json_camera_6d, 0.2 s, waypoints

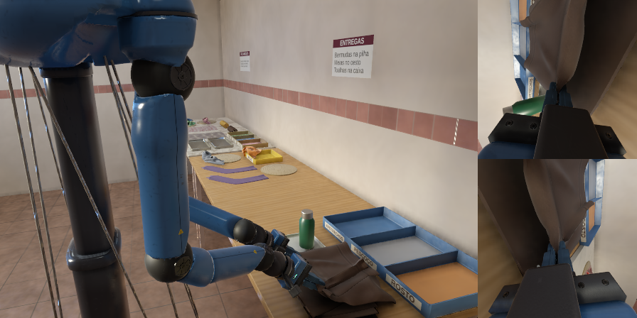R 238 376 1018, 80 47 37, 53 -85 -7, 9. L 195 336 1167, 80 47 37, -53 85 7, 8. Base. Camera 720, -4 -96 -28
{"right": {"position": [0.238, 0.376, 1.018], "rotation": [-0.277, -0.252, 0.927, 0.530, -0.845, -0.072], "gripper": 0.009}, "left": {"position": [0.195, 0.336, 1.167], "rotation": [0.280, 0.255, -0.925, -0.529, 0.846, 0.073], "gripper": 0.008}, "base": [0.000, 0.000, 0.000]}

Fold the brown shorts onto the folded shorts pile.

{"right": {"position": [0.236, 0.380, 1.019], "rotation": [-0.277, -0.251, 0.928, 0.524, -0.849, -0.073], "gripper": 0.005}, "left": {"position": [0.193, 0.339, 1.168], "rotation": [0.276, 0.256, -0.926, -0.522, 0.849, 0.079], "gripper": 0.005}, "base": [0.000, 0.000, 0.000]}
